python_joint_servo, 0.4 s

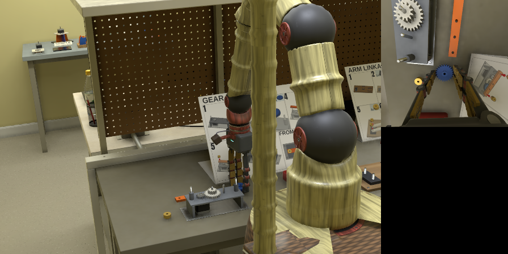R joints 8 22 33 102 0 24 82, 520 -69 31, -1 0 -100, 100 -1 -1, 49. Torso joints 242. Base. Camera -763 663 783, 86 -38 -35, -42 -91 -5
arm.servo_j([0.143, 0.391, 0.568, 1.778, 0.004, 0.411, 1.434])
arm.gripper.move(0.049)
torso.move(0.242)
base.move(0.000, 0.000, 0.000)

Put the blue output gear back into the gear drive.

arm.servo_j([0.132, 0.264, 0.515, 1.835, 0.003, 0.533, 1.447])
arm.gripper.move(0.040)
